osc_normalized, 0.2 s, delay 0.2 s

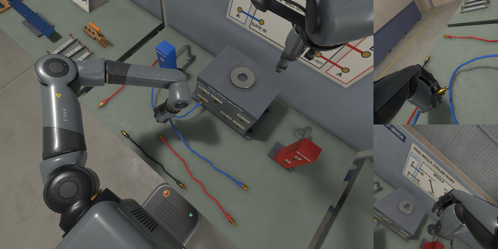R 592 5 553, 0 0 -100, 100 0 0, 30, tips 17 24 124, 26 70 125, 6 70 125, -13 40 67. L 453 274 114, 28 -6 -96, 78 -57 26, 11, tips 17 -34 123, 25 -62 125, 6 -62 124, -13 -42 56. Base. Camera 250 6 871, 27 21 -94, 62 -78 0

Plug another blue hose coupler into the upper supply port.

[0.000, 0.000, 0.000, 0.000, 0.000, 0.000, 0.37, 0.000, 0.000, 0.000, 0.000, 0.000, 0.000, 0.000, 0.000, 0.000, 0.000, 0.000, 0.000, 0.056, 0.197, 0.038, -0.131, -0.090, -0.286, 0.99, 0.000, 0.000, 0.000, 0.000, 0.000, 0.000, 0.000, 0.000, 0.000, 0.000, 0.000, 0.000, 0.000, 0.000, 0.000]
